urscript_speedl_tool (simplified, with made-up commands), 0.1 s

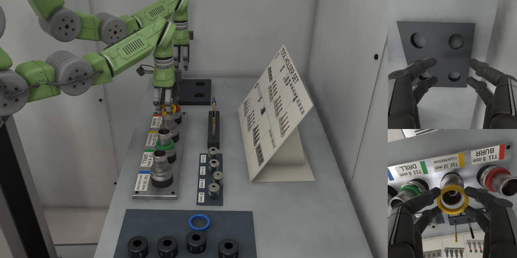R -105 672 1142, 0 100 0, 21 0 98, 37, tips 19 -26 146, 18 27 146, -18 27 146, -18 -27 146. L -66 694 1526, 0 100 0, 5 0 100, 52, tips 18 34 147, 18 -34 147, -18 -34 146, -18 35 147. Base. Camera 812, -1 55 83, 100 3 0

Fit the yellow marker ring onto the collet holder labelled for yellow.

right: speedl(in_tool([-0.005, 0.000, 0.040, 0.00, 0.00, 0.00]), a=5)
right: rq_move(209)
right: set_thumb([0.000, 0.000, 0.000])
right: set_index([0.000, 0.000, 0.000])
right: set_middle([0.000, 0.000, 0.000])
right: set_ring([0.000, 0.000, 0.000])
left: speedl(in_tool([0.000, 0.000, 0.000, 0.00, 0.00, 0.00]), a=5)
left: rq_move(150)
left: set_thumb([0.000, 0.000, 0.000])
left: set_index([0.000, 0.000, 0.000])
left: set_middle([0.000, 0.000, 0.000])
left: set_ring([0.000, 0.000, 0.000])
set_base([0.000, 0.000, 0.00])
